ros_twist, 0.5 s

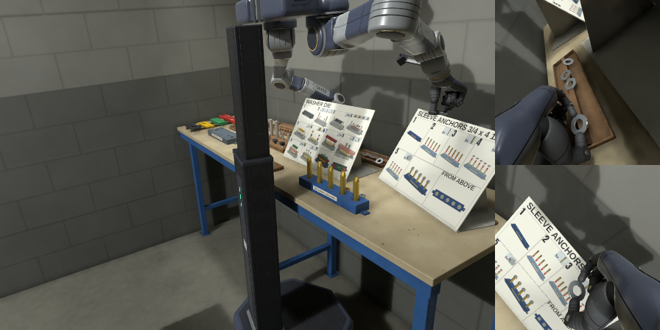R 412 -288 306, 0 0 -100, 97 26 0, 16, tips 17 25 107, 18 67 107, 7 45 64, -10 42 57, -22 41 52. L 440 298 22, 0 0 -100, -30 95 0, 15, tips 17 -25 106, 17 -68 108, 6 -43 67, -10 -41 60, -21 -40 55. Base. Camera -391 -1180 595, 20 91 -35, 97 -24 -8

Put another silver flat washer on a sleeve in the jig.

right_twist: {linear: {x: -0.001, y: 0.000, z: 0.001}, angular: {x: 0.00, y: 0.00, z: 0.00}}
right_gripper: {position: 0.001}
right_thumb: {thumb_x: 0.000, thumb_y: 0.000, thumb_z: 0.000}
right_index: {index_x: 0.000, index_y: 0.000, index_z: 0.000}
right_middle: {middle_x: 0.000, middle_y: 0.000, middle_z: 0.000}
right_ring: {ring_x: 0.000, ring_y: 0.000, ring_z: 0.000}
right_little: {little_x: 0.000, little_y: 0.000, little_z: 0.000}
left_twist: {linear: {x: -0.001, y: 0.000, z: 0.000}, angular: {x: 0.00, y: -0.01, z: 0.00}}
left_gripper: {position: 0.013}
left_thumb: {thumb_x: 0.000, thumb_y: 0.000, thumb_z: 0.000}
left_index: {index_x: 0.000, index_y: 0.000, index_z: 0.000}
left_middle: {middle_x: 0.000, middle_y: 0.000, middle_z: 0.000}
left_ring: {ring_x: 0.000, ring_y: 0.000, ring_z: 0.000}
left_little: {little_x: 0.000, little_y: 0.000, little_z: 0.000}
cmd_vel: {linear: {x: 0.000, y: 0.000}, angular: {z: 0.000}}
